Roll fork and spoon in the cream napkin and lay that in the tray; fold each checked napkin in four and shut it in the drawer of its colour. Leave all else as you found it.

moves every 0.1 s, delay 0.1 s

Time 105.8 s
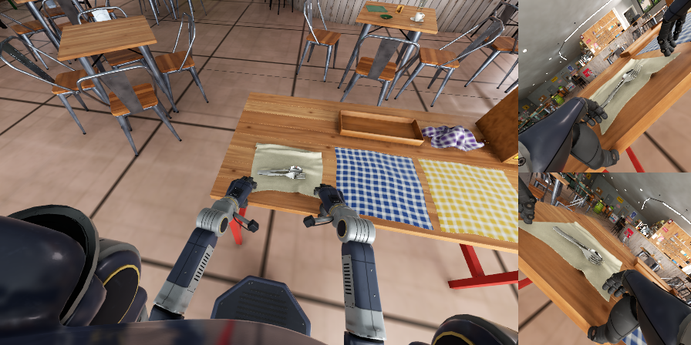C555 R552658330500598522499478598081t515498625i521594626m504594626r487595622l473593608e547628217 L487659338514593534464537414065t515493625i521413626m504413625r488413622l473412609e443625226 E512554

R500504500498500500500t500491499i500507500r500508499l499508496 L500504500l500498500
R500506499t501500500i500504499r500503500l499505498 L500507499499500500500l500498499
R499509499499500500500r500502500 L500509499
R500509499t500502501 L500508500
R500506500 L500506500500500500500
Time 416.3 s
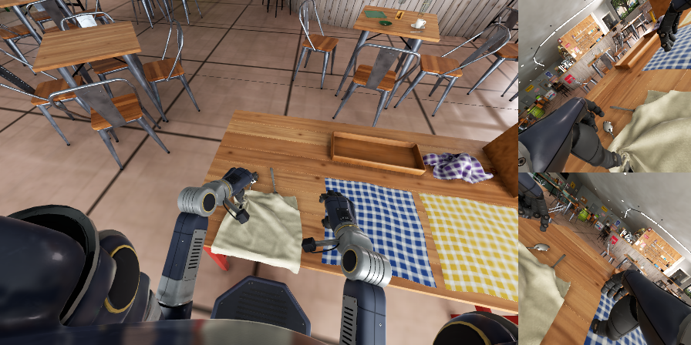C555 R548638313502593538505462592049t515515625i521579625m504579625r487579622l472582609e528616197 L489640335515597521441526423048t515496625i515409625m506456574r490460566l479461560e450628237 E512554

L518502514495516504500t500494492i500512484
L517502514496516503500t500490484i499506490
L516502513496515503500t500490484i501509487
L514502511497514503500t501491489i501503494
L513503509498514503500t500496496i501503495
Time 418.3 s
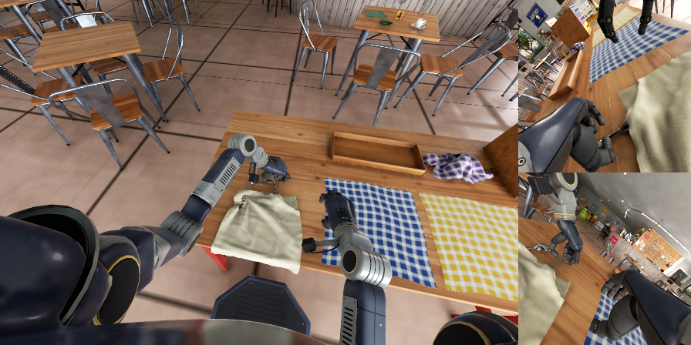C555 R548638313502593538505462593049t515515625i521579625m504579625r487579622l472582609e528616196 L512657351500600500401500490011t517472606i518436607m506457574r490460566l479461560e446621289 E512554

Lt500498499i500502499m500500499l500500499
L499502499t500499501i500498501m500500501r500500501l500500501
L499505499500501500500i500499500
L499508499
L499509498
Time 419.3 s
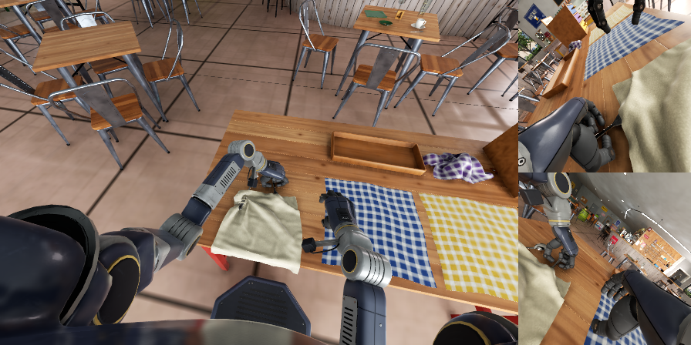C555 R548638313502593538505462593049t515515625i521579625m504579625r487579622l472582609e528616196 L511663351500600500400500492008t518470606i518436607m506457575r490460566l478461560e446622287 E512554

L500501499
Li500500501
hold
Li500501501
Lt500501500
Lt500500501
Lt500496500i500505501
hold
Lt500496500i500505500
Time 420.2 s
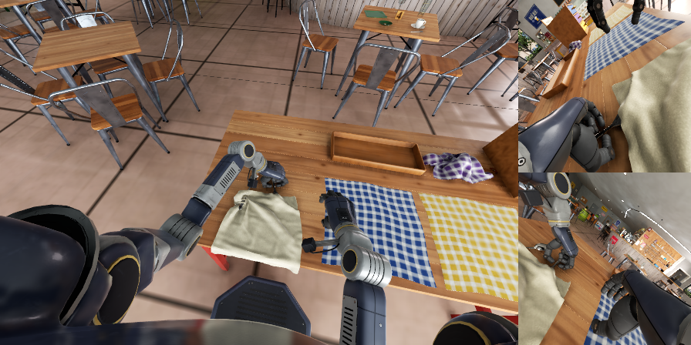C555 R548638313502593538505462593049t515515625i521579625m504579625r487579622l472582609e528616197 L511663351500600500400500491004t518467607i518440608m506457575r490460566l478461560e446622287 E512554

Lt500497500i501505500
Li501505500
Lt500498500
Lt500498500i500504500
Lt500501499i500501500l500500499
Lt500498498i500503498m500500498r500500498l501500498
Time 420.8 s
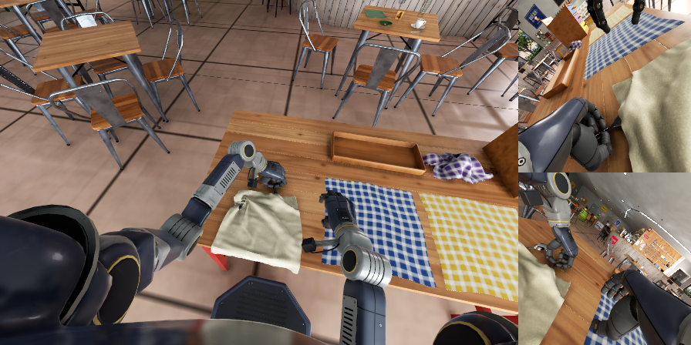C555 R548638313502593538505462593049t515515625i521579625m504579625r487579622l472582609e528616197 L511663351500600500400500491000t517464606i519445607m506457574r490460566l478461559e446622287 E512554

Lm500500497r500500497l501500497
Lt501497499i501503499m500500497r500500497
L499500499m500500497r500500497l500500498
L499498500m500500497r500499498
L499496500t500497499i500503499l500499499
L500495501i500504499r500499499
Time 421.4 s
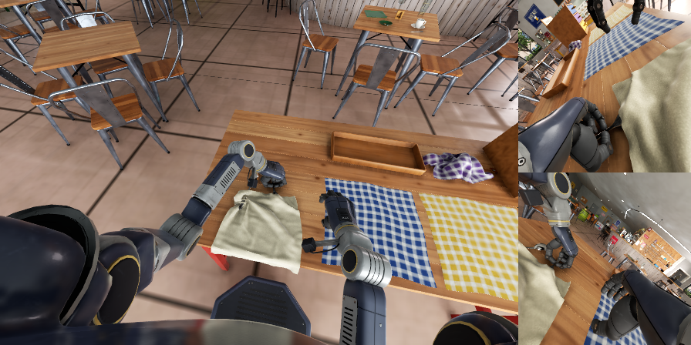C555 R548638313502593538505462593049t515515625i521579625m504579625r487579622l472582609e528616196 L511663351500600500400500491000t518463606i519446608m506457569r490459562l479460556e446622287 E512554

L500495503
L500496505t500495498i501505497m500500499r500499498l500500499
L499496508
L499496512t501493497i501507496m500499498r499499498l500500498
L499497515
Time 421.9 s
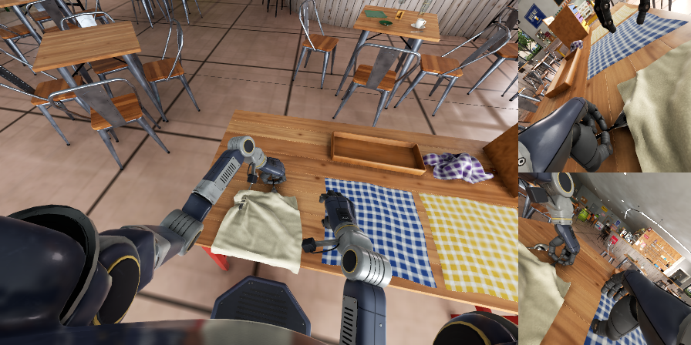C555 R548638313502593538505462593049t515515625i521579625m504579625r487579622l472582609e528616196 L511661355500600500400500492000t518463606i519447608m506456568r490458560l478460555e446620291 E512554

L499497517t501492496m500500497r500500498l500499498
L498497518t501491495i502508495m500500497r500499498l500499498
L499496519
L499497518
L499497516501500500500t501490494i500508495m500499499r500500498l500500499
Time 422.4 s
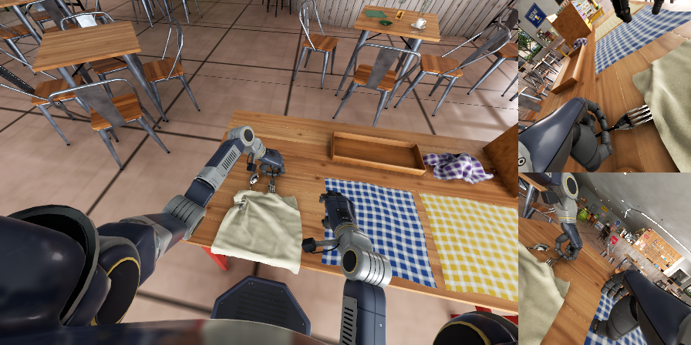C555 R548638313502593538505462593049t515515625i521579625m504579625r487579622l472582609e528616196 L510660365500600499400500492000t518463607i522448607m506456564r490457558l478459552e448614299 E512554

L499497513
L499497509
L499498505t502489494i497504499m500500499r500499499
hold
hold
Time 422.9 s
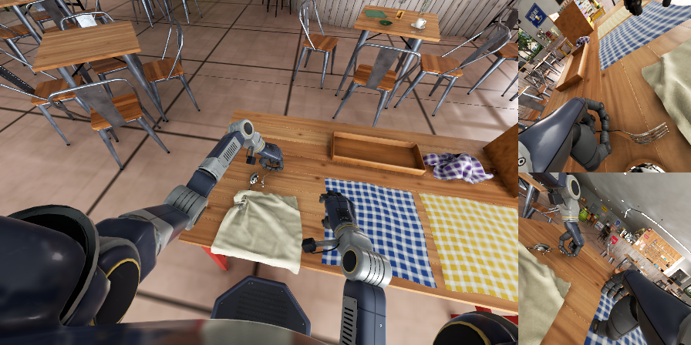C555 R548638313502593538505462593049t515515625i521579625m504579625r487579622l472582609e528616196 L510659370500600500400500492000t517461606i521449606m506455563r490457556l478459551e449611303 E512554

Lt503491495i499507497l501499499
hold
hold
L500497499
L499495498500499500500
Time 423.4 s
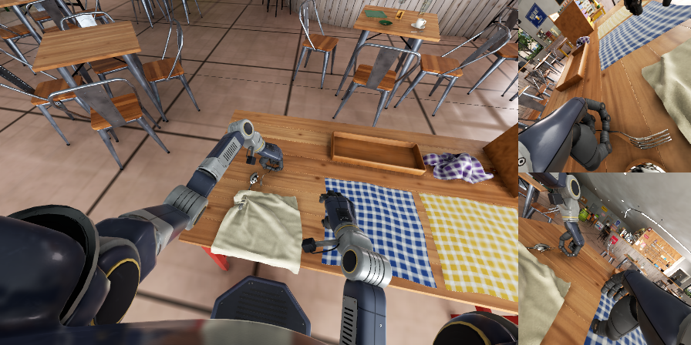C555 R548638313502593538505462593049t515515625i521579625m504579625r487579622l472582609e528616196 L510659370500600500400500492000t517461607i524451606m506455563r490457556l478458551e449611303 E512554

L499492497500497500500
L499491496500497500500t504491494i497506496
L499490497500497500500
L499491497500497500500
L499492498500498500500
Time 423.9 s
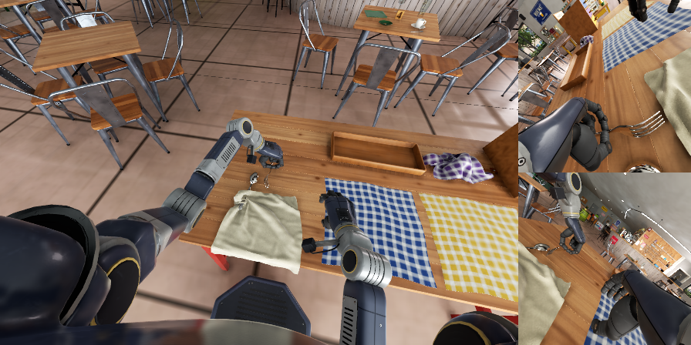C555 R548638313502593538505462593049t515515625i521579625m504579625r487579622l472582609e528616196 L509654369500600500401500486000t517462606i521450607m506455563r490457556l478458551e448613301 E512554

L500494498500499500500t504490494i500506496
L500496498
hold
hold
Li501506497
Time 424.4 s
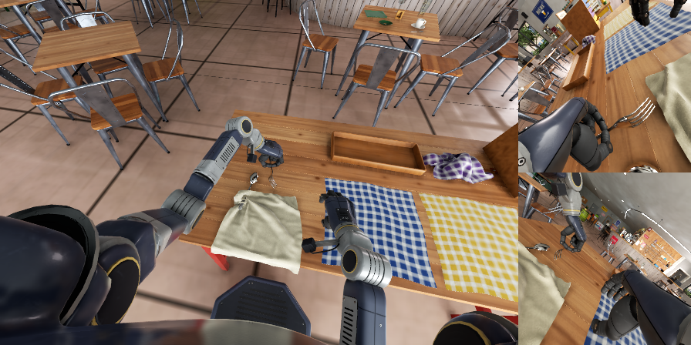C555 R548638313502593538505462593049t515515625i521579625m504579625r487579622l472582609e528616196 L509653368500600500401500485000t518462606i519449607m506455563r490457556l478458551e447613300 E512554

hold
hold
Le509502497
Le516504494
Le517504494
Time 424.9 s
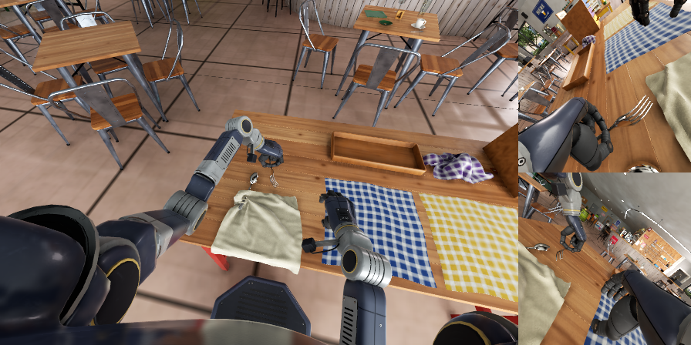C555 R548638313502593538505462593049t515515625i521579625m504579625r487579622l472582609e528616196 L509653368500600500401500485000t519462606i519449607m506455563r490457556l478458551e451614299 E512554

Le515503495
Le515502496
R500499501500499500500 L500499497500499500500e512503494
R501499505499497500500 L499498492500496500500e505507488
R501499509498495500500 L497497486501494499500
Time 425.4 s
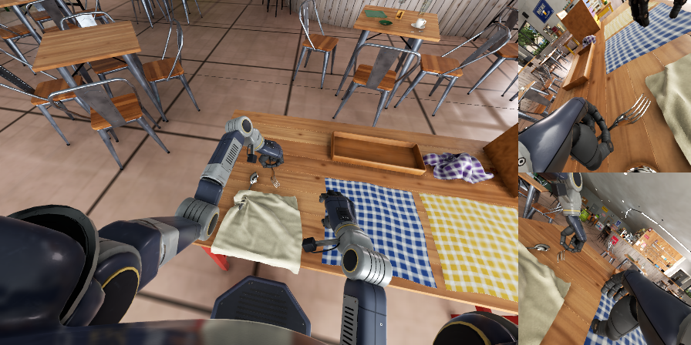C555 R548638314501593537503463593049t515515625i521579625m504579625r487579622l472582609e529618198 L509653367500600500402501483000t520461606i519449607m506455563r490457556l478458551e457616295 E512554

R502499512497494499500 L496496482501492499500
R502499514497494499500 L496496480500491499500
R502498516496493500500 L496496478500490498500t500492495i501505497
R502499517496492500500 L495496476500490498500t500495497i501502498m500500501r500501501l500501501
R503499518496491500500 L494496475501489498500t499497498i500501499m500501503r500501503l500501502
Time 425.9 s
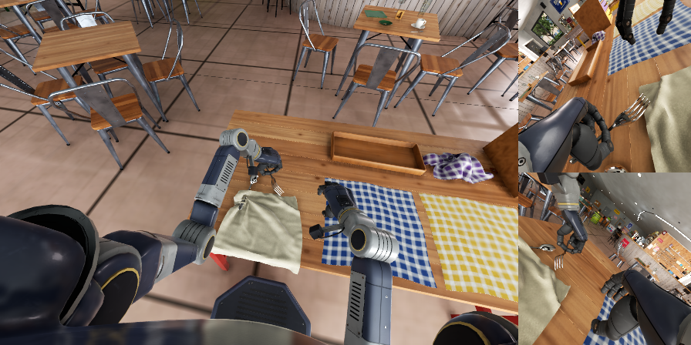C555 R549638322498595531491469595049t515515625i521579625m504579625r487579622l472582609e539626212 L507651356503600502406504466000t520461606i519449607m506455563r490457556l478458551e454624281 E512554

R503499519496491499500 L495496474501488498500m500501504r500502504l501502503
R503498519496491499500 L495496474500488498500
R502498518496491500500 L495497474500488498500i501503499m500500503r500501502l501501502
R502498517496491500500 L495497474501488498500
R502498516497491499500 L495497474501489498500
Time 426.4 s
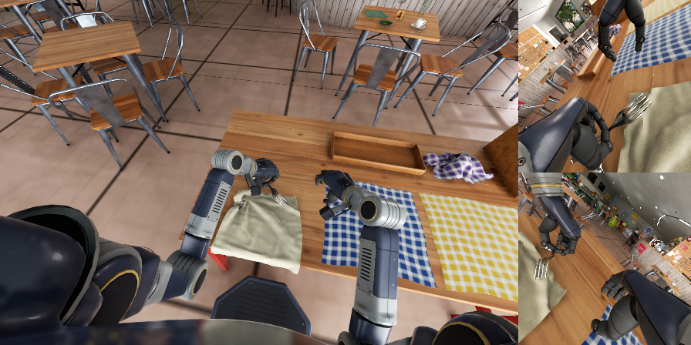C555 R550637333494597522474477594049t515515625i521579625m504579625r487579622l472582609e552630230 L504649342507600505417508446000t519460606i520449608m506456568r490459560l479460554e450629262 E512554

R501499514497491499500 L494498474501489498500
R500499512497492500500 L495499475501488498500
R499499510498493500500 L495500475502488498500
R499499508498494499500 L494501475502488498500
R499499505499494499500 L494502473502487498500
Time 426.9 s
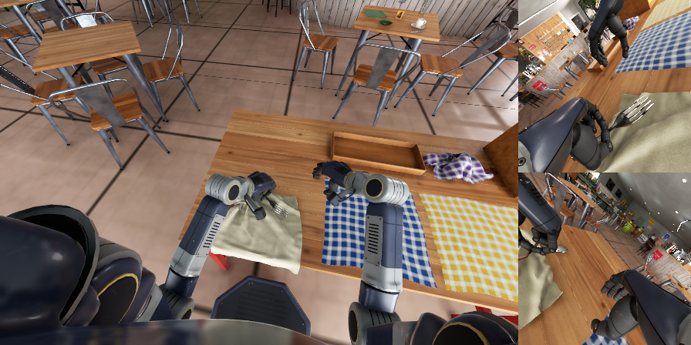C555 R550637339493599516460483590049t515515625i521579625m504579625r487579622l472582609e560629242 L501649329509599509431513429000t519460606i520449608m506456568r490459560l479460554e444629243 E512554

R498499504499494499500 L494503472503486498500
R497499504499494499500 L494503472504485498500
R496499503499494500500 L495503472504485498500t499497499i500504498r500500501l500500501
R496501503499495500500 L495503473504485498500
R495501504499495499500 L495503474505486498500
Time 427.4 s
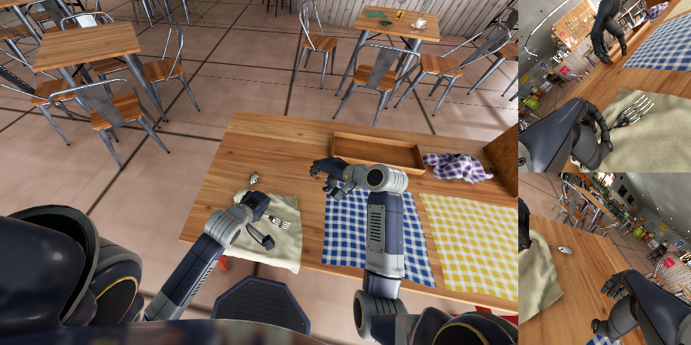C555 R549637342493599513450485586049t515515625i521579625m504579625r487579622l472582609e563628247 L499651315509598519454521414000t519461606i519449608m507456568r490459561l479460555e435622222 E512554

R495500504499494499500 L495504475505487498500
R495499503499494499500 L495504477504488498500
R495500503499495499500 L496504480504489498500
R494500503499495499500 L497505483503491498500
R494500503499495499500 L497505486503493499500
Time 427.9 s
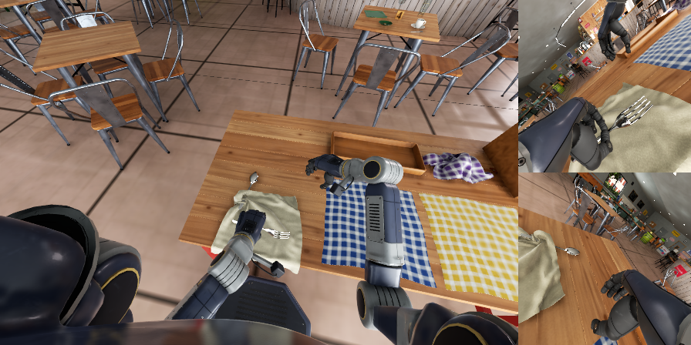C555 R546638344493599510441488580049t515515625i521579625m504579625r487579622l472582609e566626252 L497653304508596528474529408000t518461606i519449608m507456568r490459561l479460555e436610204 E512554

R494500502499495500500 L497505489502495499500
R495500502499495500500 L498505491502497499500
R495501502499496499500 L498507493502498500500e499493494
R495500502500496499500 L498508494e499495496
R495500501500497499500 L498508495501499500500e501496496
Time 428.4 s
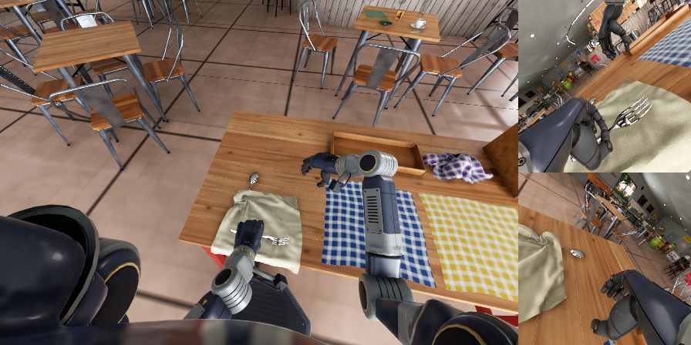C555 R543638345494600507435490575049t515515625i521579625m504579625r487579622l472582609e567625256 L496656300507595532480532408000t518461606i519449608m507456568r490459561l479460555e438605198 E512554

R495500501500497500500 L499508495501499500500
R496500501500497500500 L499508496501499500500
R497499501500498500500 L499506497501499499500
R498499501499499500500 L499504498
hold
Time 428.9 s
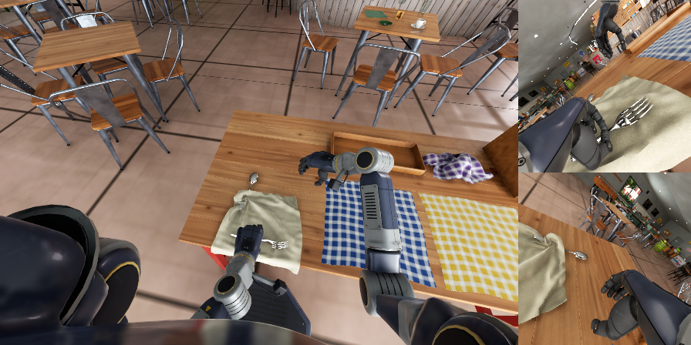C555 R541638346494600506431491572049t515515625i521579625m504579625r487579622l472582609e568624258 L495660298507594533482534408000t518461606i519449608m507456568r490459561l479460555e438604197 E512554

hold
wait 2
Li501504497
Lt500499500i500502499
Lt500501500i500499500
Lt500502500i500498500
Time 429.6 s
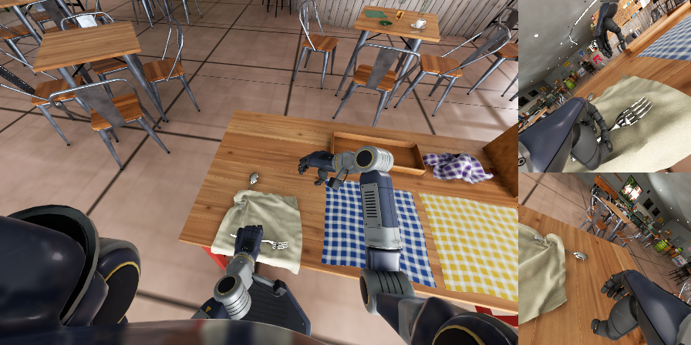C555 R541638346494600506431491572049t515515625i521579625m504579625r487579622l472582609e568624258 L495660298507594533482534408000t518461606i519449608m507456568r490459561l479460555e438604197 E512554

Lt500504500i499496500
hold
hold
Li500499500
Lt500502499i500498500
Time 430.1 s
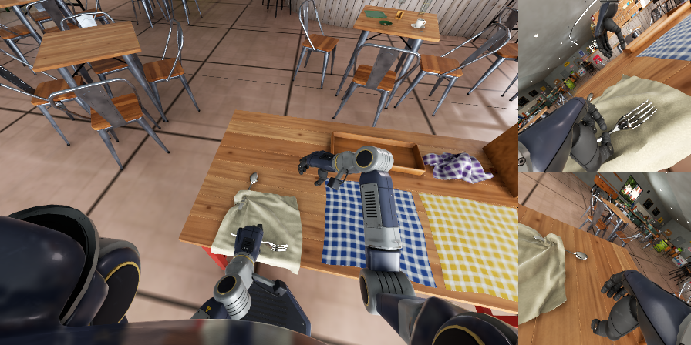C555 R541638346494600506431491572049t515515625i521579625m504579625r487579622l472582609e568624258 L495660298507594533482534408000t518465607i519445608m507456568r490459561l479460555e438604197 E512554

Lt500504501i500495500m500500502r500500502l500500502
L500499499t499504501m500501503r500501503
Lt499502500m500501504r500501503
Li499497500m500500504r500500502l500500502
L500499500r500500502
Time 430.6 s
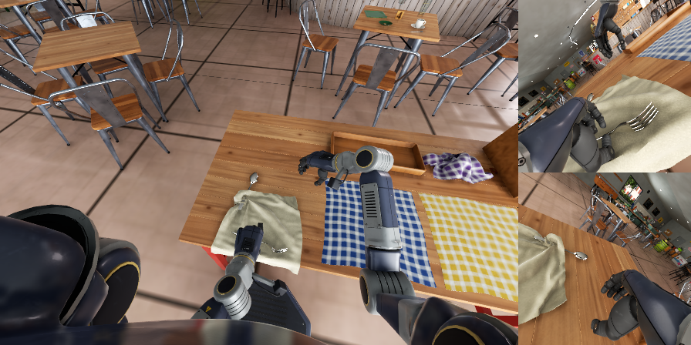C555 R541638346494600506431491572049t515515625i521579625m504579625r487579622l472582609e568624258 L495660298507594533482534408005t517469607i519440608m507457572r490460564l479460557e438604197 E512554

Li499498500l500501502
L499496500501500500500
L499493500501501500500t500501500i500499499
L498489500501502500500
L498485500501502500500i500498499
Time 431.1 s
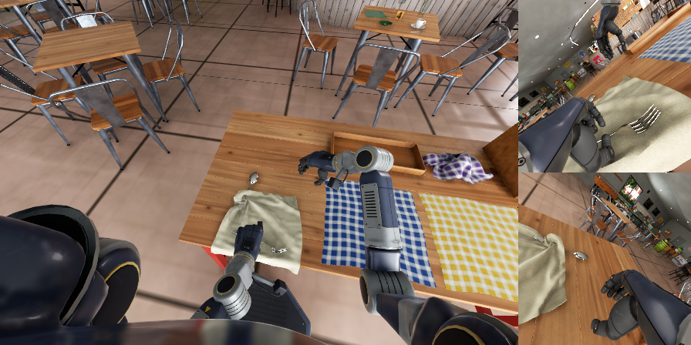C555 R541638346494600506431491572049t515515625i521579625m504579625r487579622l472582609e568624258 L495658298508594534481535408007t517469606i518438608m507456574r490460566l478461560e437603197 E512554

L498483500502502500500t500501500i500499500
L498482500502502499500t500502500i500498500
L498484500501502499500
L498488500501502500500t500501500
L499493499
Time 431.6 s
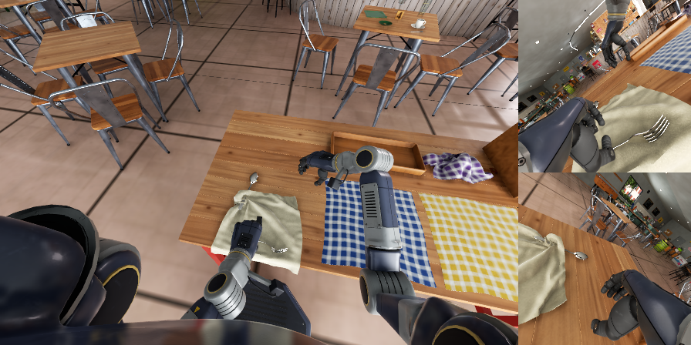C555 R541638346494600506431491572049t515515625i521579625m504579625r487579622l472582609e568624258 L494649299510593536477537410010t517471606i518435607m507456574r490460566l478461560e434602196 E512554

hold
hold
hold
Lt500502503i499497505m500500503r500500501
Lt501510512i499487514m499497518r500502510l501501503
Lt500525518i500471517m498484538r499495533l501502521
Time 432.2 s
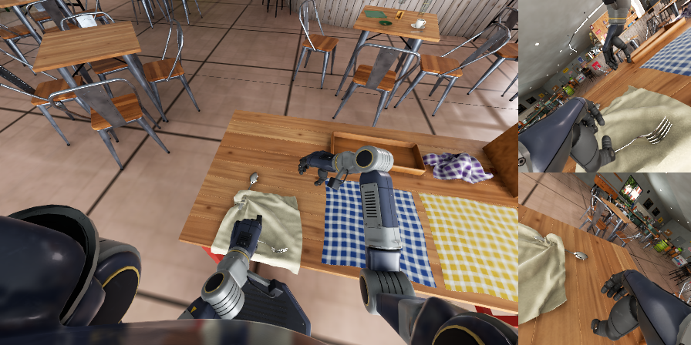C555 R541638346494600506431491572049t515515625i521579625m504579625r487579622l472582609e568624258 L494648299509593536477538410012t517472608i517433611m507457576r490460566l478461560e434602196 E512554

Lt499535514i503468512m497452546r497464553l498481544
Lt498530505i505475502m499442532r499437544l493445542
Lt498517499r501443522l492435521
Lt498507498i502496499m500478501r498471504l495456500
Lt499503499r499486498l499482493
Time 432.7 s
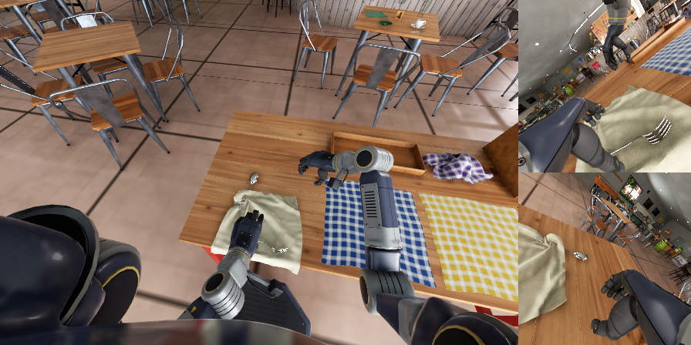C555 R541638346494600506431491572049t515515625i521579625m504579625r487579622l472582609e568624258 L494648299509593536477537410096t516510624i521399626m504398626r489402623l472406607e434602196 E512554

Ll500494497
Li500498499
hold
Ri500501500
Rt500496500i500505501m500502500r500499499
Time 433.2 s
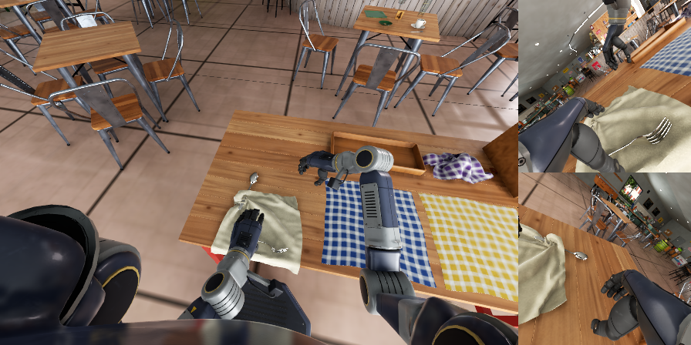C555 R541638346494600506431491572049t515515625i521579625m504579625r487579622l472582609e568624258 L494648299509593536477538410096t515512623i521398625m504394626r488393622l472396603e434602196 E512554

Rt500488501i501514501m501509501r501484493l502492500
Rt500479500i501518501m502519501r501469477l505470491
Rt500478498i502517499m502523500r502464455l507458470
Rt500485497i502513497m502518498r502478454l504469456
Ri501507498m501509499l501487462
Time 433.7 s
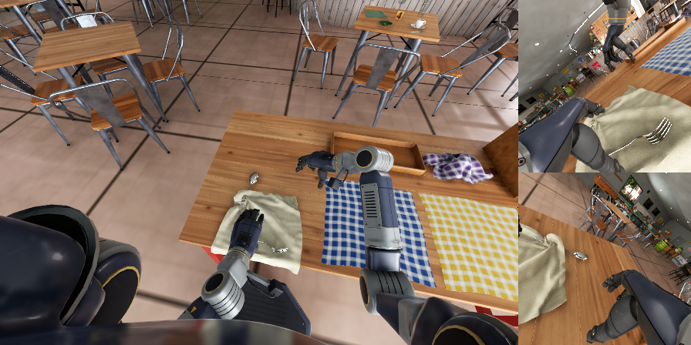C555 R541638346494600506431491572092t515493624i523600626m506600626r489542587l478543590e568624258 L494648299509593536477538410096t515512623i521398626m504394626r488393622l472396603e434602196 E512554

Rl500499482
Rm500501500l501500496
Rr500500498l501500498
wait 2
Rl500500498
R495500499500498499500t500506502i500495501m500495500l500501498 L498500501t500495502i500501500m500505500r500505500l500503502
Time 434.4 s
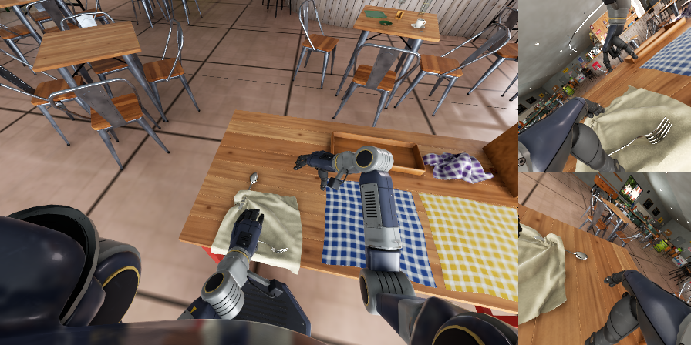C555 R541638346494600506431491572096t515488623i524605624m506606625r490540566l479538561e568624258 L494648299509593536477538410096t515512623i521398626m504394626r488393622l472396603e434602196 E512554

R486500500500495499500 L495501503501502499500
R478501502500493499500t500510501i500494500m500488500 L493502505502504499500t500491501i500501499m500510499r499510500l500504502
R473501503500492499500t500506500i500495500m500495500 L491502507502505499500i500498499m500504500r499504500l501503502
R469501503499491499500t500511500i500488500m500489500 L489502508502506499500t500489500i500504499m500510500r500511500l501508504
R467501502499490499500t500503500i500497500m500498500 L488502509503506499500t500496500i500500499m500505500r500505500
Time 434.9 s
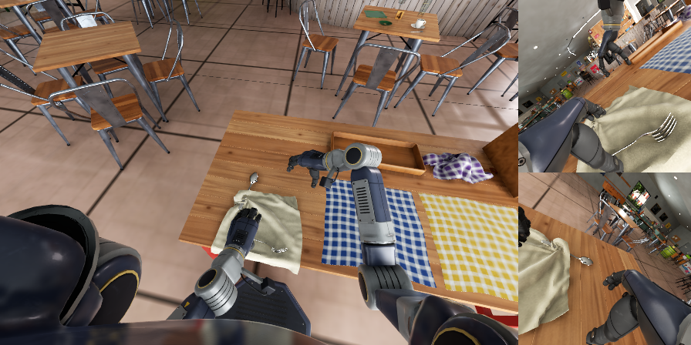C555 R531639347495600505424493564083t515498624i524597625m506596625r490540566l478539559e567622263 L491649302513592538472540413084t515503624i521404627m504403625r487402622l472401605e427603199 E512554

R466502502499489499500t501513501i500493501m500492500r500500498l501500499 L488503509503506499500t500490500i500492498m500512500r500511500l500511503
R466502502499489499500t500506500i500495500r500500501l501500500 L487503509503507499500t500496500i500495499m500501500r500501500l500501501
R467502502500490499500t500510500i500489500m500488500r500500501 L487503510503507499500t500487500i500505500m500502500r500501500
R468502502500491499500t500508499i500491499m500488500l500500501 L487503511503507498500t500496500i500508500m500506500r500505500l500507500
R469504501500492499500t500509500i500489500m500488500 L487504511503507498500t500490500i500505499m500512500r500511500l500515501
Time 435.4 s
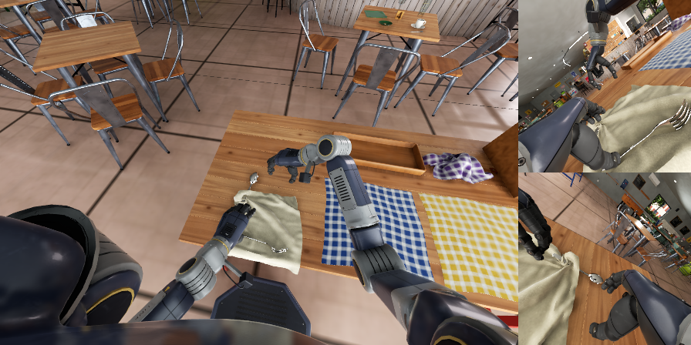C555 R513641348497600502412496548058t515511625i524584626m506584625r490540566l479539559e564618272 L485651307520589540462545419067t515490625i521406627m504411625r487410622l472408608e414603207 E512554

R470506500500492499500t500509500i500490500m500495500 L487503511504507499500t500490500i500506499m500512500r500511500l500514501
R471508499500493499500t500507500i500495500m500495500 L488503510503506499500i500509500m500512500r500512500l500512500
R471511499500493499500t500503500i500495500m500495500e492494511 L489502509503506499500t500491500i500510500m500512500r500512500l500505500
R471513498500493499500t500503500i500495500m500495500e492494511 L490503508503505499500t500491500i500510500m500513500r500512500l500511500
R473514498499494500500i500498500m500499500 L491502508502505499500t500490500i500510500m500512500r500513500l500505500
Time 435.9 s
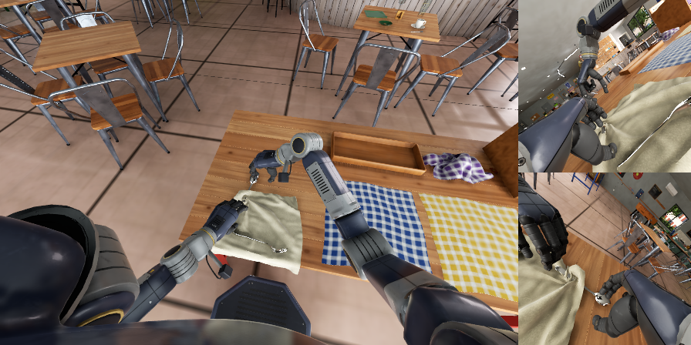C555 R497645349499600501406499535036t515521625i524573626m506572625r490540566l479539560e559614278 L478652313528586542454551427039t515477625i521417626m504430626r487429622l472428609e403602215 E512554

R478512499500495500500t501512497i500494498m500495498r500500498l500500498 L492501507502504499500t500496500i500505500m500506500r500506500l500505500
R482510499500496500500t500502500i500498500m500499500r501500500l501500500 L494501505502503499500t500496500i500506500m500506500r500506500l500506500
R489506499500498500500t501512497i499493499m500493498r500500498l500500499 L497501502501502500500t500496500i500507500m500506500r500506500
R496502499t499498501i500500501m500499501r500500501l500500501 Lt500495500l500506500
Rt500506499i500498500m500496500r500500499l500500499 L500499499t500494499i500508499m500506499r500506499l501506500
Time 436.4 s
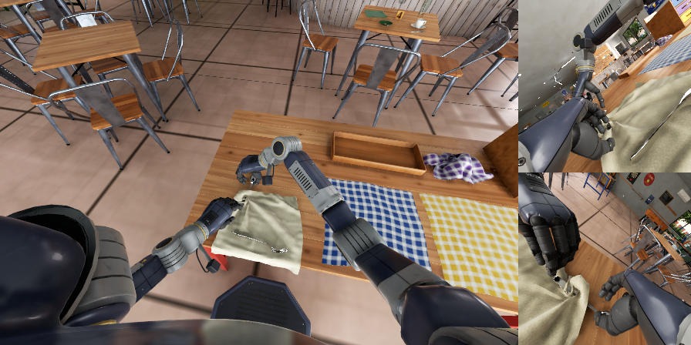C555 R487651348500600500404500528020t516531623i523566625m506567624r490540565l479539559e555612281 L476653316532585542450553432018t515469625i521429626m504443626r487441622l472438609e399601220 E512554

Rt499495501i501502500m500501501r500500501l500500501 Lt500494499i500507499m500506499r500506499l501506500
Ri500501500 Lt500495500i500507500r500506500l500506500
Ll500505500
Lt500497500i500505500
R501499498 Lt499495500i500506500
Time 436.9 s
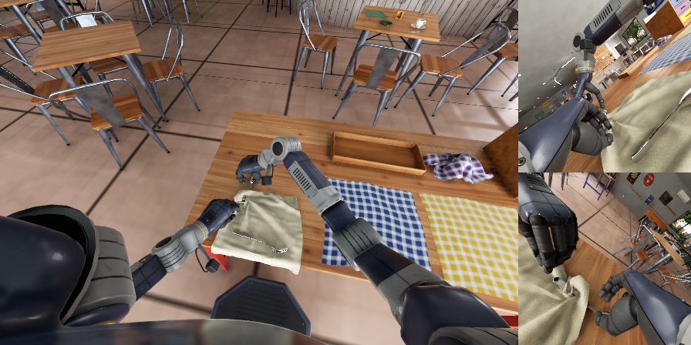C555 R487651348500600500404500528025t515527624i523567625m506567625r490540566l478539560e555612281 L475653317532585542450553432003t516462625i521438626m504449625r487449622l472447610e399601220 E512554

Li500506500
Li500506500
Lt500498500i500507500
Lt501493497i500504498m500502499
R501500499i500501500 L501500499t502482493i500509496m500505498
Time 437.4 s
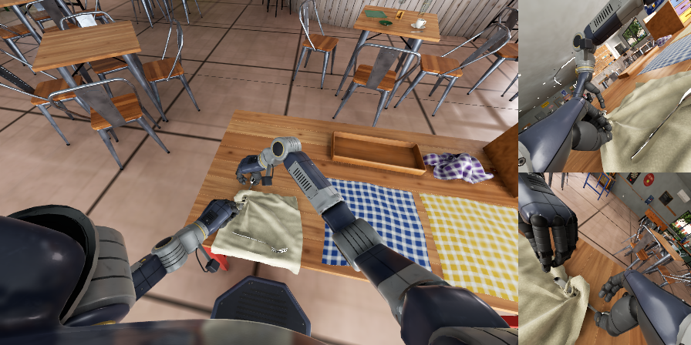C555 R487651348500600500404500528025t515527624i523567625m506567625r490540566l478539560e555613281 L475653317532585543450553432000t515458625i521446626m504449625r487449622l472448610e399601220 E512554

R501502499t501504500i500499500m500498500r500500499l501500499 L501502500498500502500t503475489i499512494m501507497
R501504499t500499500i500501500m500501500r500500501l501500500 L501504500496499503500t505467482i498518491m501509495
R501506499t501503500i500498500m500498500r500500499l501500499 L502505500495498504500
R501508499t500499500i500499500m500500501r500500501l500500501 L502506500494498505500
R501508499t500503500m500498500r500500499l500500499 L502506500493498505500t504480488i495513494m501507497r500502500
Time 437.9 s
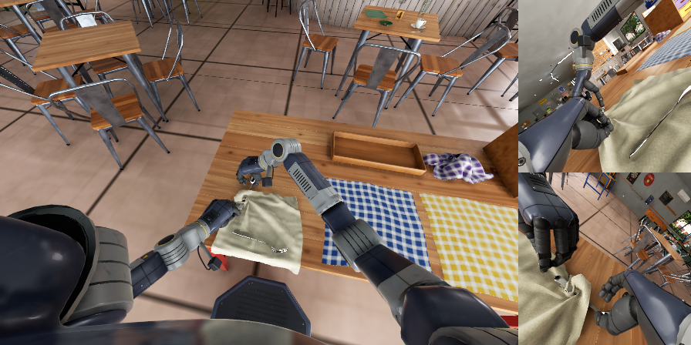C555 R488653348500600500404500528023t515528624i523567625m506566625r490540566l479539559e555613280 L476655317527589538449546428000t516439617i524454622m504454622r487449622l472448610e395600227 E512554

R501508500t500498500i500501500m501500500r500500501l500500501 L502507500492498506500t503488493i496508497r500504500l500504500
R501507500t500499500i501500500m500500499 L502506501493499505500t503490494i496506497
R501506499i500501500m500499500 L502505501494499504500
R501505498t500504499i500498499m500497499r500500499l500500499 L501504500496499504500i496508495
R501503498t500500501i500499500m500500501r500500499l500500499 L502503499498499503500i497509495
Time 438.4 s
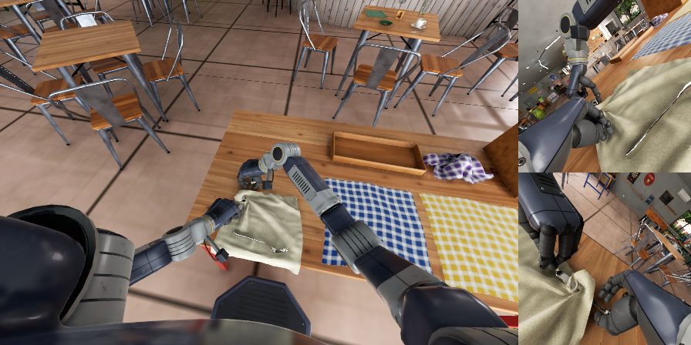C555 R488658348500600500404500528023t515528624i524567625m506565625r490540566l479539560e555614279 L476659317518595526447532421000t515434615i522454622m504456622r487453622l472451610e389600241 E512554

R501501499t500503500i500498500m500499500 Li498510495
Rt501507499i500497500m500497499r500500497l500500498
Rt500499500i500500501m500501500r500500501l500500501 L500502499499500500500t505491494
Rt500498500m500501500r500500501l500500501
Rt499496501i500501500m500502501
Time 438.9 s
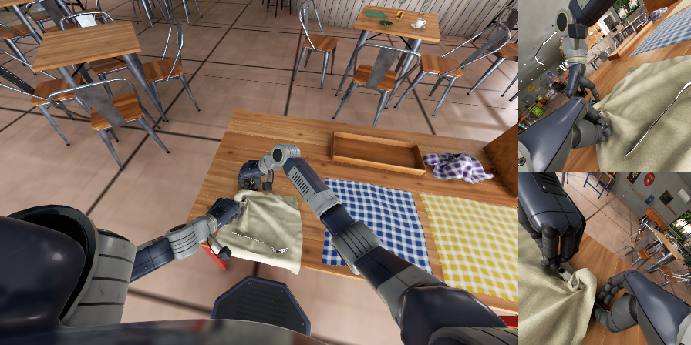C555 R488658348500600500404500528017t516532624i524564625m506563625r490540565l478539559e555614279 L476659317516596524447529420000t512435615i519455622m504458620r487453622l472452610e389600243 E512554

Ri500499500
Rt500504500i500494499m500495500
Rt500505500i500495500
Rt500504499i500498499m500498499
Rt501513496i499495498m500495497r500500498l501500498
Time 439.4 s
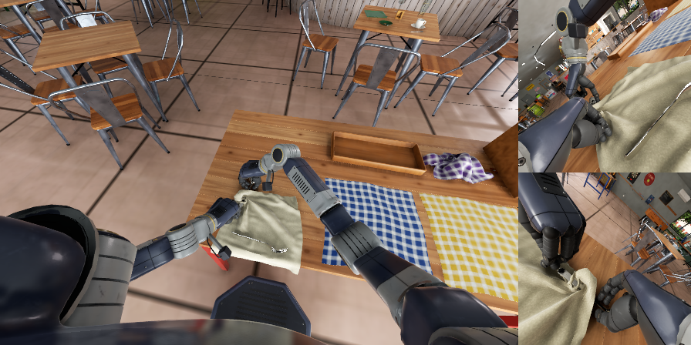C555 R488658348500600500404500528011t515534624i524560625m506560625r490540566l478539560e555614279 L476659317516596524447529420000t512435615i519455622m504458620r487453622l472452610e389600243 E512554

Rt500502500i500499500m500499500r499500500l501500500
Rt501508498i499495499m500495499r500500498l500500498
Rt501512495i499493498m499493498r500500497l500500497
Rt500495501i500503501m500502501r500500501l500500501
Rt500500501i500501500m500500501r500500501l500500501
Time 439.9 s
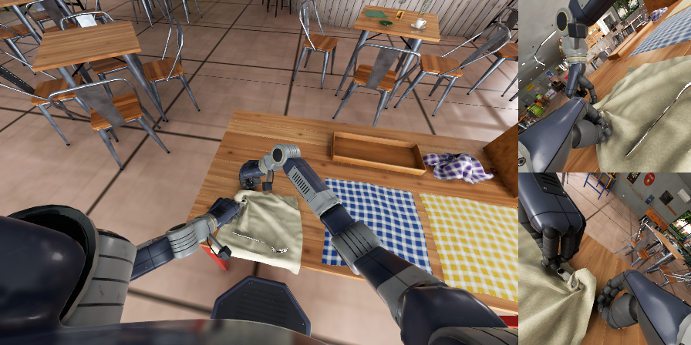C555 R488658348500600500404500528000t516544621i523555624m506554623r490540563l479539557e555614279 L476659317516596524447529420000t512435615i519455622m504458620r487453622l472452610e389600243 E512554

Rt501510496i499495498m500496498r500501499l500501500
Rt499497502i501499501m500499501r500500501l500500501
Rt499497503i501500502m500498502
Rt499496503i501500501m500499502
Rt500502501i500496500m500496500
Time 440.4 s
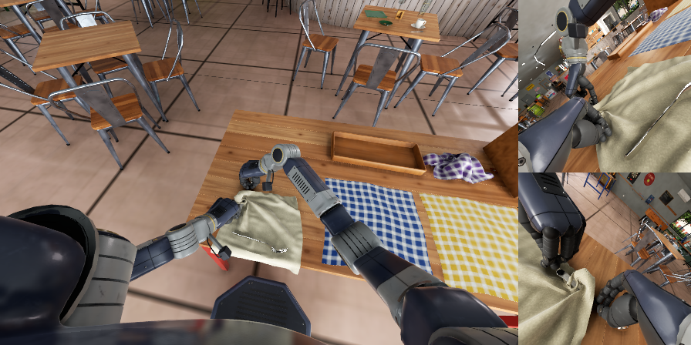C555 R488658348500600500404500528000t515540624i524556625m506554626r490540566l478539559e555614279 L476659317516596524447529420000t512435615i519455622m504458620r487453622l472452610e389600243 E512554

Rt500503500i500495500
hold
Rt501507497i499498498m500497498l501500499
Ri499499498r500501498
Rt501508498i499498499m500496499l501500498
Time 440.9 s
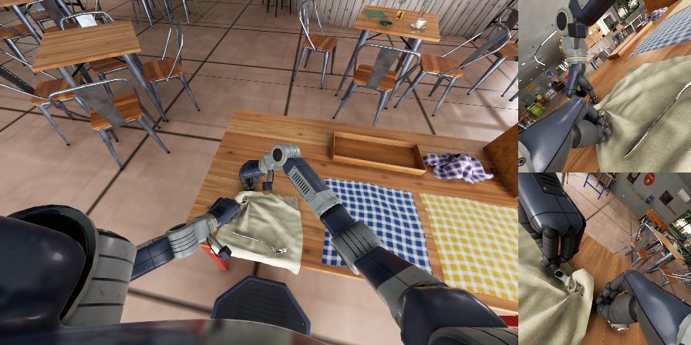C555 R488658348500600500404500528000t515543624i523553625m506552625r490540565l479539559e555614279 L476659317516596524447529420000t512435615i519455622m504458620r487453622l472452610e389600243 E512554

Rt501508498m499496499r500500497
Rt501509497i499496499m499495498r500500497l500500498
Rt501510496i499495498m499494497
R501499500t500506498i499497499m500496498l500501498
R501498501l500501499
